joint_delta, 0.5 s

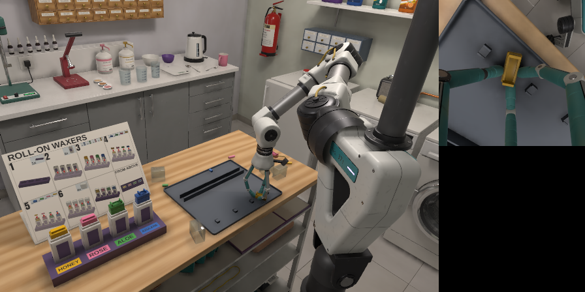R joints 66 128 -112 131 -108 49 140, 80 -464 16, 0 0 -100, 68 73 0, 18, tips 0 -19 198, 12 7 198, -13 5 198. Torso joints 434. Base. Camera 395 517 811, -13 -86 -49, -99 11 6

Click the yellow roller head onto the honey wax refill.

R500500500500500500500485t500506498i494493497m505497498 B500500500
